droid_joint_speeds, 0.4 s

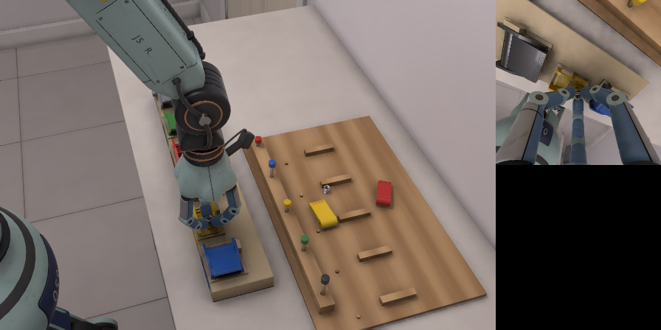R joints 2 13 131 0 29 85, 340 -12 66, 0 -1 -100, 7 -100 1, 9, tips 0 -13 146, 11 6 145, -10 6 145. Torso joints 280. Base. Camera 273 -580 794, 16 67 -73, 97 -23 0

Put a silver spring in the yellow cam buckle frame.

[0.00, 0.01, 0.01, 0.03, -0.02, -0.02, 1.00, 0.000, 0.000, 0.000, 0.000, 0.000, 0.000, 0.000, 0.000, 0.000, 0.000, 0.000, 0.000, 0.000]
